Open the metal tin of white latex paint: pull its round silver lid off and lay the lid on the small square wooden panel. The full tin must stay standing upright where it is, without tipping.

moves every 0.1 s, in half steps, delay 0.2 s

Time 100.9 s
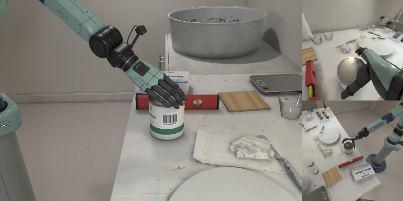C526 R511595445545586523559491420096t515472614i521621614m504622616r488623612l471618591e399494481

hold
hold
hold
hold
hold
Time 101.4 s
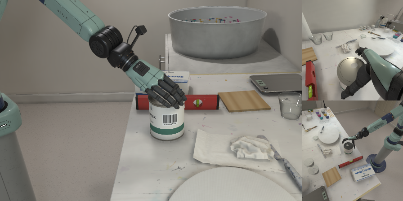C526 R511595445545586523559491420096t515472614i521621614m504622616r488623612l471618591e399494481

hold
hold
hold
hold
hold
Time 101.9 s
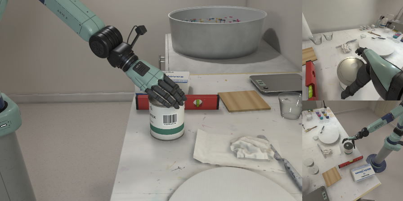C526 R511595445545586523559491420096t515472614i521621614m504622616r488623612l471618591e399494481

hold
hold
hold
hold
hold
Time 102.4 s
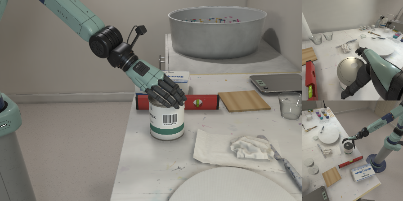C526 R511595445545586523559491420096t515472614i521621614m504622616r488623612l471618591e399494481

hold
R503502500t500505504i500496504m500495504r500494504l501497503
R504504498t500510506i500490507m500489507r500488508l501492507
Rt500511507i500488508m500487508r500487508l501491508
Ri500486507m500487506r500487506l500490508
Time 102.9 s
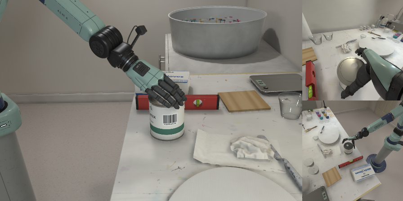C526 R511595445545586523559491420096t515476617i521618617m504618619r488618616l472615594e400494481

Rt501505502i500489505m500490503r500494503l500490507
Rt500499500i500495503m500496502r500495501
Rt500491494i500498501m500502500r500496500
Rt499500500i500502499m500501500r500497500
Rt500509502i500501499
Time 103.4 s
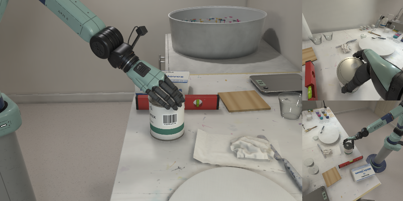C526 R512595444545586523559491419096t515478618i521604625m504608625r488603621l472602604e400495481

Rt500511505m500499500
hold
Rm500498500
hold
Rt500505501
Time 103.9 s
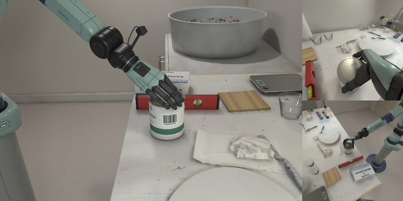C526 R511595445545586523559491420096t515483621i521603625m504608624r488603621l472602604e400495481

Ri500502499
hold
hold
hold
hold
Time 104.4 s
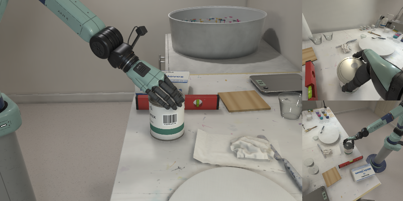C526 R511595445545586523559491420096t515485621i521603625m504608624r488603621l472602604e400495481

R501498498
R501492498
R501488498
R500484500
R500482503
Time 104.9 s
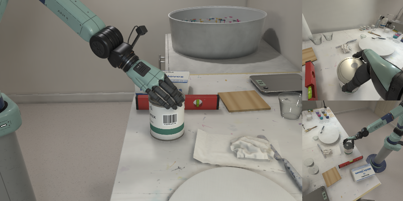C526 R512594444545586523559491419096t515486621i521602625m504609624r488604621l472602604e400494481

R499480504
R500484503t499501500m500496501r500498501
hold
R500498500
hold
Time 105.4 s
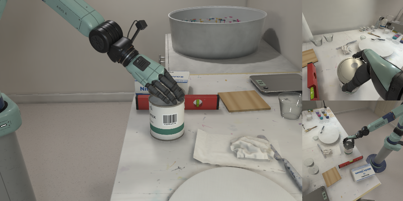C526 R512591445545586523559491420096t515486621i521601626m504608624r488603622l472602604e398493483

hold
hold
hold
hold
hold
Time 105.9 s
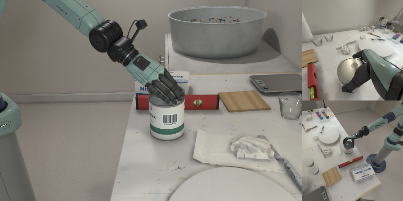C526 R512591445545586523559491420096t515485621i521601626m504608624r488603622l472602604e398493483

hold
hold
hold
hold
hold
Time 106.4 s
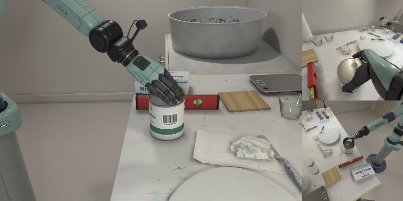C526 R512591445545586523559491420096t515485621i521601626m504608624r488603622l472602604e398493483

hold
hold
hold
hold
hold
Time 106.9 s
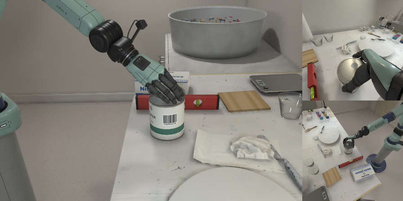C526 R512591445545586523559491420096t515485621i521601626m504608624r488603622l472602604e398493483

hold
hold
hold
hold
hold
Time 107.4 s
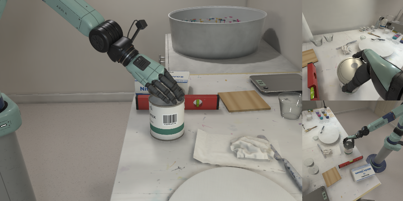C526 R512591445545586523559491420096t515485621i521601626m504608624r488603622l472602604e398493483

hold
hold
hold
hold
hold
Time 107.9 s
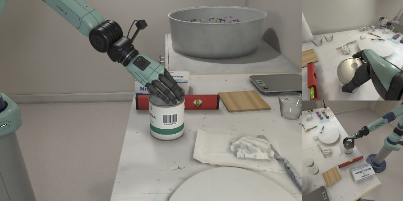C526 R512591445545586523559491420096t515485621i521601626m504608624r488603622l472602604e398493483

hold
hold
hold
hold
hold
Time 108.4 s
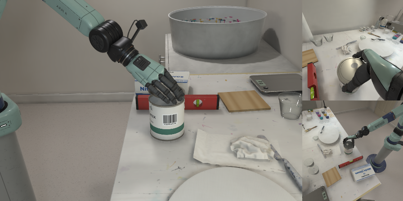C526 R512591445545586523559491420096t515485621i521601626m504608624r488603622l472602604e398493483

hold
hold
hold
hold
hold
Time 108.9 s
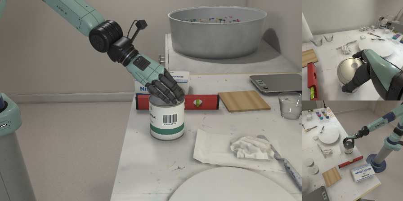C526 R512591445545586523559491420096t515485621i521601626m504608624r488603622l472602604e398493483

hold
hold
hold
hold
hold
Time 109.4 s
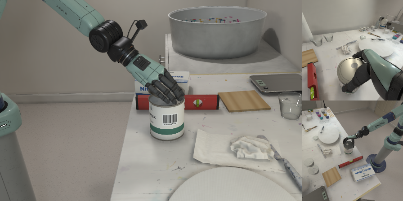C526 R512591445545586523559491420096t515485621i521602626m504608624r488603622l472602604e398493483

hold
hold
hold
hold
hold
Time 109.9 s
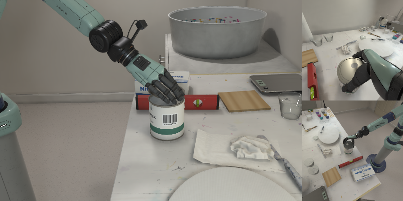C526 R512591445545586523559491420096t515485621i521602626m504608624r488603622l472602604e398493483

hold
hold
hold
hold
hold
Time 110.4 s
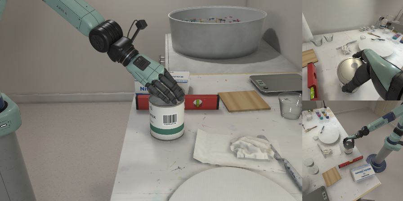C526 R512591445545586523559491420096t515485621i521602626m504608624r488603622l472602604e398493483

hold
hold
hold
hold
hold
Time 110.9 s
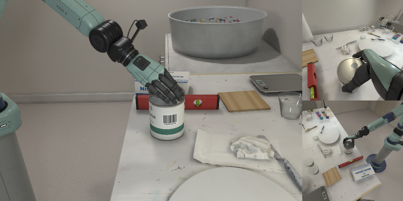C526 R512591445545586523559491420096t515485621i521602625m504608624r488603622l472602604e398493483

hold
hold
hold
hold
hold
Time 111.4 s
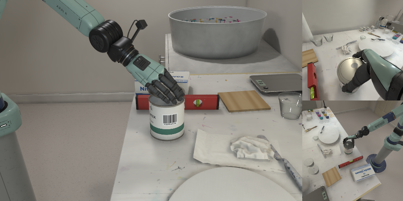C526 R512591445545586523559491420096t515485621i521602625m504608624r488603622l472602604e398493483

hold
hold
hold
hold
hold
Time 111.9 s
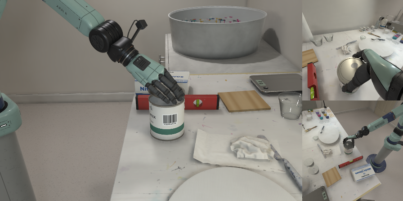C526 R512591445545586523559491420096t515485621i521602625m504608624r488603622l472602604e398493483

hold
hold
hold
hold
hold
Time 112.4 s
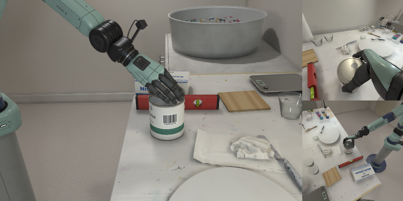C526 R512591445545586523559491420096t515485621i521602625m504608624r488603622l472602604e398493483

hold
hold
hold
Rt499502501r501500500
hold
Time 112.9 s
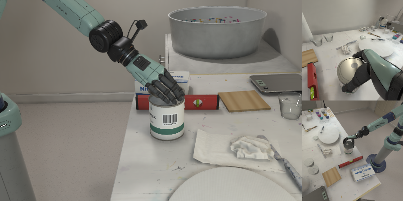C526 R512591445545586523559491420096t515485621i521602625m504608624r488603622l472602604e398493483

hold
Rt499504501i500502499m500496501l500499500
hold
hold
hold
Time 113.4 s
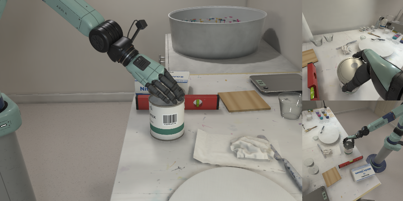C526 R512591445545586523559491420096t514486622i521601626m504608625r488604622l472601604e398493483

hold
hold
hold
hold
hold
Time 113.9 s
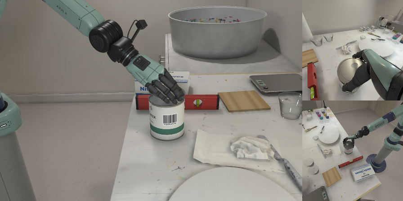C526 R512591445545586523559491420096t515486622i521600626m504608625r488604622l472601604e398493483

hold
hold
hold
R508490506
R520478513501498498500
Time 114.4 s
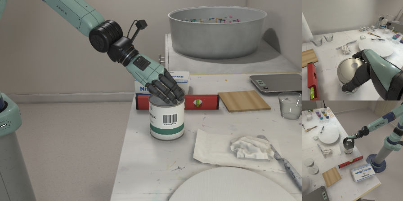C526 R512591445545586523559491420096t515486622i521600626m504608625r488604622l472601604e398493483

R543474525501496498500t500502501r499499500
R563478536501494496500
R583490550501492496500
R592496557502492494500
R599506568502492494500
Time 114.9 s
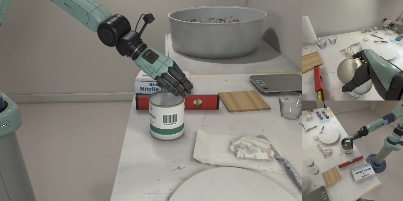C526 R522587451546585525561490421096t515485622i521600626m504608625r487603622l472601604e402497488

R602510575503492492500
R603518576503492492500m501496501r500498501
R603522573503492492500
R602528567502492494500m501496501
R599530565502490494500r501500500
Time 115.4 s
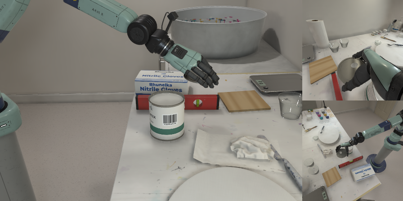C526 R544589467548583530566489425096t515486622i521600626m504609625r487604622l472601604e416511495

R596536565502490494500t499501500i500505498m500496500
R593544563503492492500
R590552561503492492500m500497500
R586560555503492492500t499502501i500504499m500495501
R578564549503492492500t499503501
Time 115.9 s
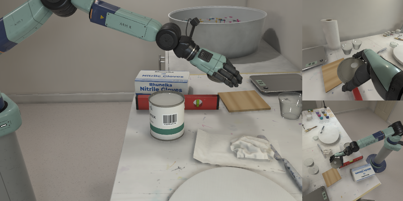C526 R566598481549580535570488430096t515486622i521601626m504609624r488604622l472601604e429533498

R569566542502492494500i500502499l500500501
R553560530502494494500m500495502
R539550522t500505501
R522530511
R508514506501498498500t499503501m501495501
